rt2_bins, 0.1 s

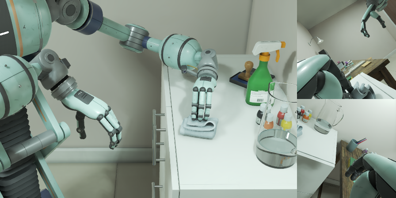R 453 40 139, 8 4 -100, 90 42 9, 76, tips 15 2 124, 21 92 126, 4 92 125, -12 93 121. L 487 383 53, 33 -52 -79, -43 66 -62, 0, tips 14 -36 125, 22 -51 126, 4 -50 125, -13 -47 122. Camera 1137 -483 765, -60 61 -52, 71 70 0

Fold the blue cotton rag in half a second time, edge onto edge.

0 128 128 128 128 128 128 54 128 128 128 128 128 128 128 128 128 128 128 128 128 128 128 128 128 128 255 127 141 131 129 114 131 128 118 130 127 121 128
